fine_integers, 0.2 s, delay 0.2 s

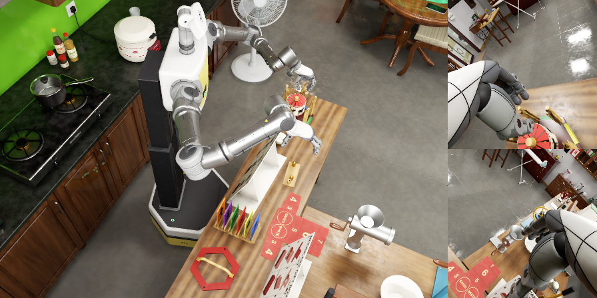R 559 -399 643, 0 0 -100, 100 0 0, 104, tips 9 -10 133, 25 112 135, 7 113 135, -11 113 131. L 616 243 324, 1 -2 -100, -99 -15 -1, 34, tips 14 -25 134, 25 -76 135, 6 -76 135, -11 -43 71. Base. Camera 392 -1392 1898, -7 60 -80, 99 13 1
55876,-39877,64298,-22200,-22212,58,10370,877,-989,13310,2488,11225,13492,650,11254,13532,-1137,11308,13134,61606,24285,32370,23761,-20470,329,3429,1443,-2523,13381,2523,-7583,13548,640,-7560,13513,-1073,-4342,7118,0,0,0

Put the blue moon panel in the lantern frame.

55909,-39797,64315,-22211,-22219,90,10370,878,-985,13311,2491,11221,13493,654,11251,13532,-1140,11305,13136,61632,24342,32339,23743,-20455,345,3395,1395,-2539,13377,2522,-7586,13546,639,-7563,13510,-1072,-4341,7127,-1104,-3901,-1054
